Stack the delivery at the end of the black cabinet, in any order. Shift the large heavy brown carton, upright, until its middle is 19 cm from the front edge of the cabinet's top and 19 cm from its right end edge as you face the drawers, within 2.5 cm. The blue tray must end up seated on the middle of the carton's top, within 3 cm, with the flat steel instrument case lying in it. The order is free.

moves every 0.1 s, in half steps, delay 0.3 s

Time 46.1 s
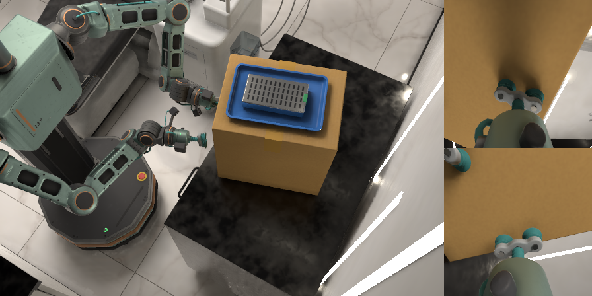C565 R475847418599500484500400500040e375854371 L494862456592500460540500592000e448824534

R519502494500498500460 L499500494500496500500e495514496
R530502492502498501500 L502500497498490499500e487532498
R538500493 L504498501498484499500e477550498
R535500493500498500500 L505500504500484500500e476550500
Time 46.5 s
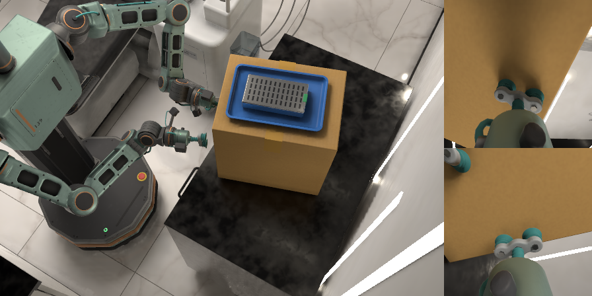C565 R475847418599500485500400500040e375854370 L494862456592501460540500592000e448825533

R527500497 L504500505500488500500e480538500
R517500500 L501500506500492500500
R512500501
hold
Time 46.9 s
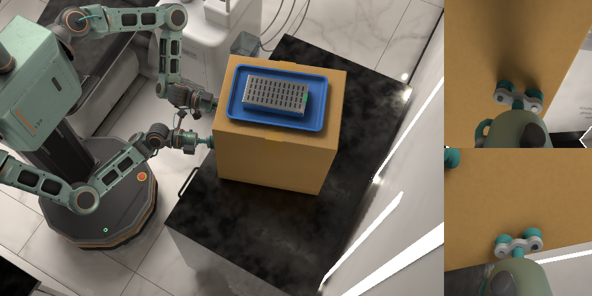C565 R483847416599500486500400500000e377852371 L495862456595500469531500595040e444833533

R510500497 L504502498
hold
R508500499
hold
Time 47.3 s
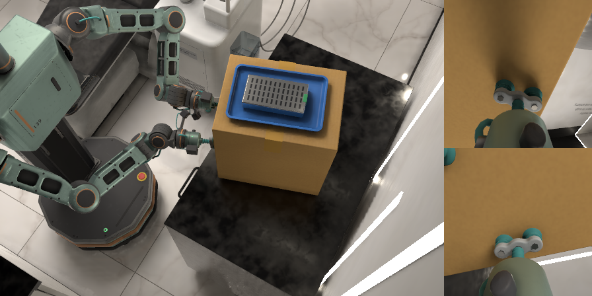C565 R485847416599500486500400500000e378851372 L494862457596500473527500596040e442836533

hold
L506502499
L506504499
hold
hold
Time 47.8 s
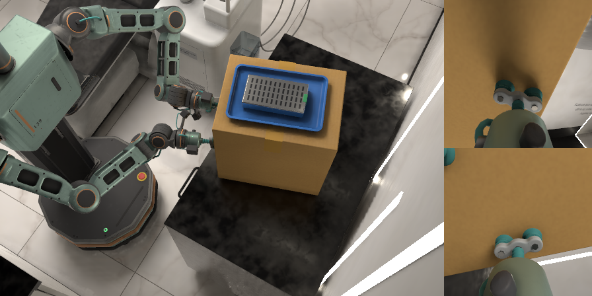C565 R485847416599500486500400500000e378851372 L495862456596500473527500596040e442836533

hold
R502500494 L502502494500502500500e495504504
R495498486 L498502489500504500500e491508506
R480498473500504500500 L493500480500508500500e491510506
R463498458500506500500 L485500467500514500500e490512507
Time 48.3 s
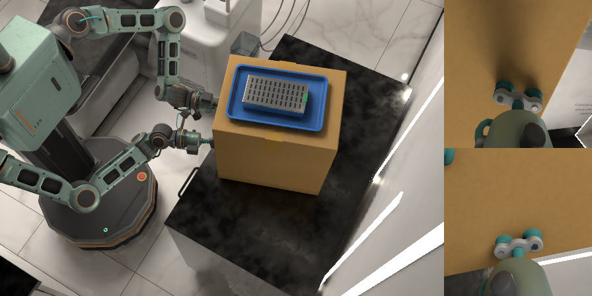C565 R485847416599500486500400500000e378851372 L495862456596500473527500596040e443836533

R445498443500510500500 L478496452501518498500e489514505
R437498437500512500500 L475496447501520498500e496506499
R437498437500512500500 L475496447498522499500e504498495
R441498445501508498500 L473496446500524500500
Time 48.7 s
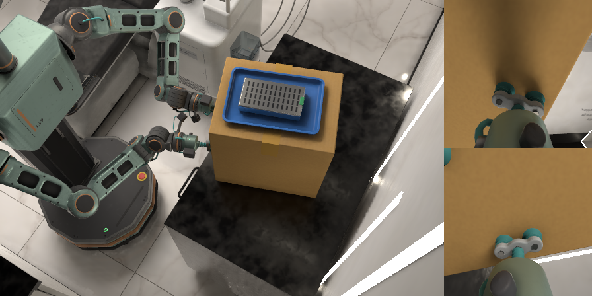C565 R481847412599500485500400500000e376852368 L493863451594501465535500594040e440838534

R443498449501506498500 L475498447500524500500
R443498449501506498500e465514460 L473498446500524500500
R440498446501508498500e459522468 L472496443501520498500
R441498445501508498500e448534479 L474496441501518498500e516498472
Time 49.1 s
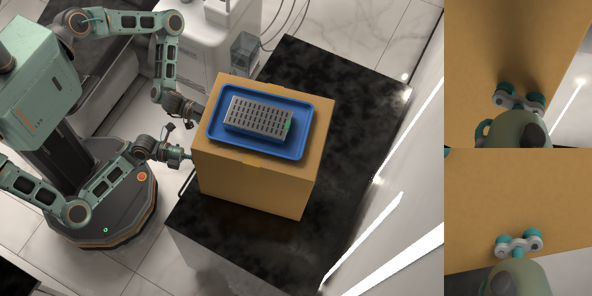C565 R469848400597500475501400500000e371855361 L486863439587501451549500587040e440840532

R445498447501508498500e445538487 L477496443500516500500e514498471
R450498453501508498500e446534493 L479496450500514500500
R456498463501506498500e451532496 L483496458501512498500
R462498470501504498500e455528497 L488496466500510497500
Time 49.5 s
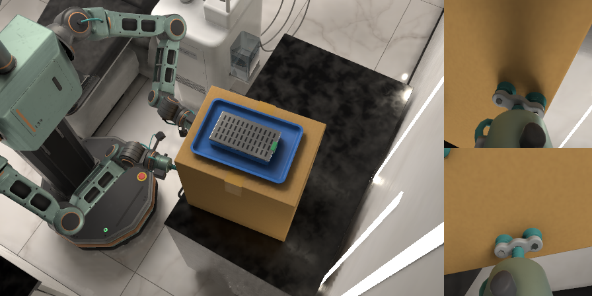C565 R459848390594501467501400501000e364859357 L479863428580501440560500580040e442840528

R472498477e464522498 L495496476
R479498485501500498500e472516497 L499496484500506500500
R484498491e482508494
hold
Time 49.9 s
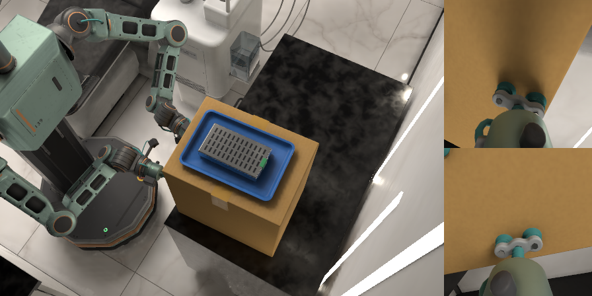C565 R452848383592501461501400501000e355866359 L475862420576500435565500576040e443842522

hold
hold
R486498495501496498530 L499496502
L494496508
R480498497e482508497 L489496512
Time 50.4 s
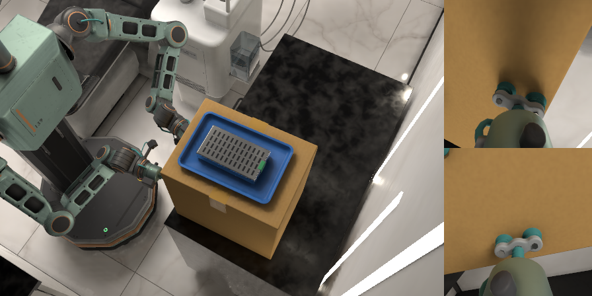C565 R452848383592500460501400501000e353868360 L475863419575500434566501575040e443842522

R469498502e472518507 L484498515
R458500514e458530527 L470498525
R453500520e447538545 L460500538
R447500525500500500500e440540558 L455500544
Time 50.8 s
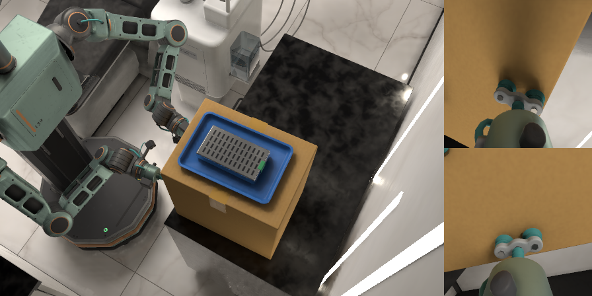C565 R450847382592500461500400500040e351869360 L473862420575500434566500575040e443842523

R448500524e439536560 L455498541e474514533
R458500517e451526546 L465498531e473516527
R474500508e468514531 L478500516e479514519
R490500503 L491502506
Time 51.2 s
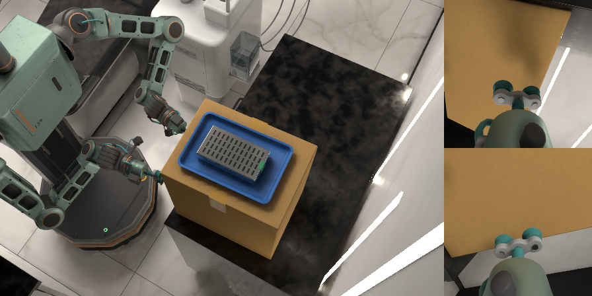C565 R439847387592501462501400500040e340876368 L464862428575500433567500575040e440843529

R497502500 L499500502
hold
hold
hold
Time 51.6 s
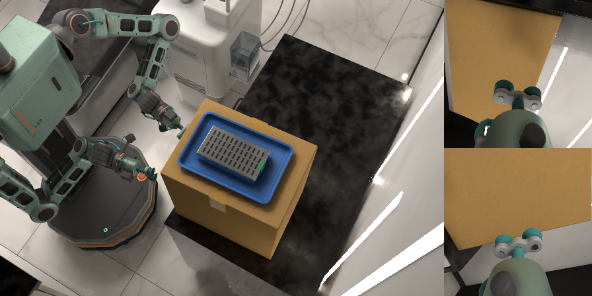C565 R434847389592500462500400500040e333880375 L460862432575500433567500575040e436845533

hold
L497498500
hold
L497498500
hold
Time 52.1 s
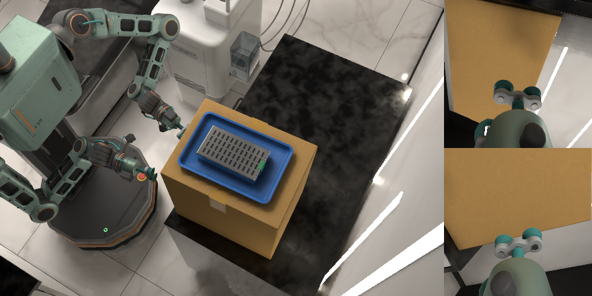C565 R434847389592500462500400500040e333880375 L460862432575500433567500575040e436845533

hold
hold
hold
hold
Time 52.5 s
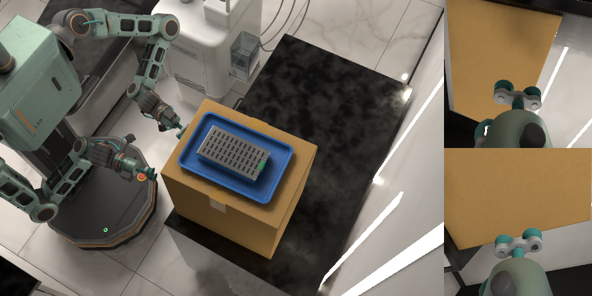C565 R434847389592500462500400500040e333880375 L459862432575500433567500575040e436845533

hold
hold
hold
hold
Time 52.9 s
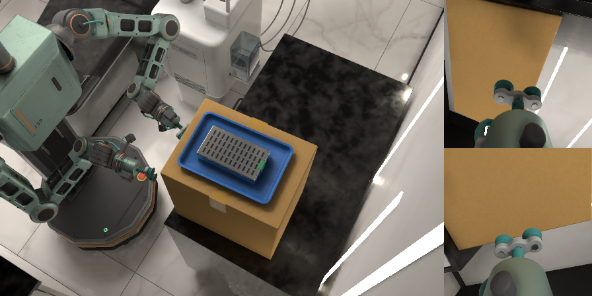C565 R434847389592500462500400500040e333880375 L459862432575500433567500575040e436845533

hold
hold
hold
hold
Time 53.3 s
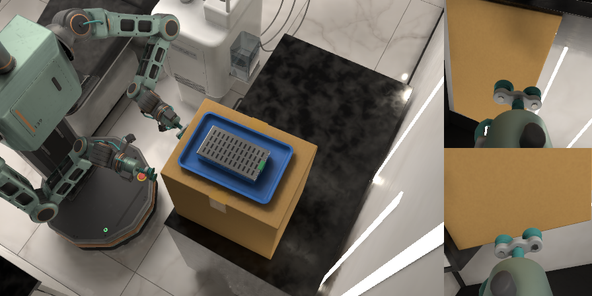C565 R434847389592500462500400500040e333880375 L459862432575500433567500575040e436845533

done
